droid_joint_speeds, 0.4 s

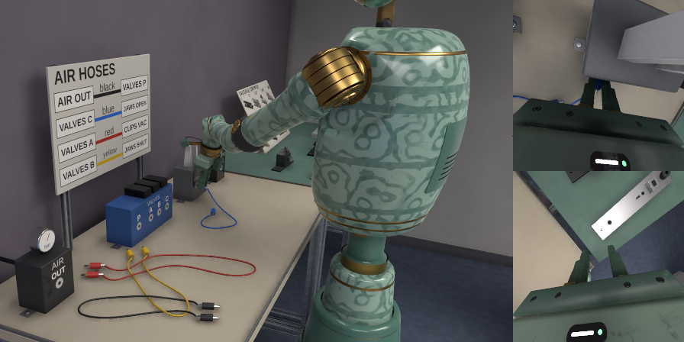R joints -20 66 4 128 71 -94 71, 337 -429 149, 30 -16 -94, -17 -98 11, 34. L joints 53 -10 -48 39 47 -83 78, 574 -1 57, 25 -5 -97, 26 -96 12, 13. Torso joints 434. Base. Camera -381 1147 625, 52 -79 -32, -82 -56 6

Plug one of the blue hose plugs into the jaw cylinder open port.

[-0.01, 0.00, 0.01, 0.01, 0.00, -0.01, 0.01, 0.69, 0.36, -0.33, 0.05, -0.91, 0.09, 0.17, -0.33, 1.00, 0.000, -0.001, 0.000, -0.001]
